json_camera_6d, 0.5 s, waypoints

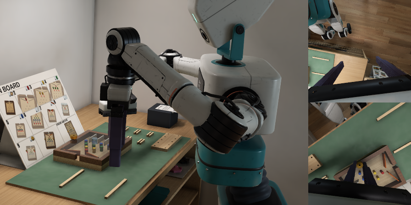R -138 153 1868, -7 96 28, -88 8 -47, 25. L -86 112 1211, -7 96 27, -2 27 -96, 128. Base. Camera 733, 7 -96 -27
{"right": {"position": [-0.138, 0.153, 1.868], "rotation": [0.476, 0.274, -0.836, -0.877, 0.076, -0.474], "gripper": 0.025}, "left": {"position": [-0.086, 0.112, 1.211], "rotation": [0.998, 0.068, 0.001, -0.017, 0.273, -0.962], "gripper": 0.128}, "base": [0.000, 0.000, 0.000]}

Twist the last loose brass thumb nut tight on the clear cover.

{"right": {"position": [-0.138, 0.153, 1.867], "rotation": [-0.577, 0.185, -0.796, -0.814, -0.214, 0.540], "gripper": 0.000}, "left": {"position": [-0.086, 0.112, 1.211], "rotation": [0.998, 0.068, 0.001, -0.017, 0.273, -0.962], "gripper": 0.128}, "base": [0.000, 0.000, 0.000]}
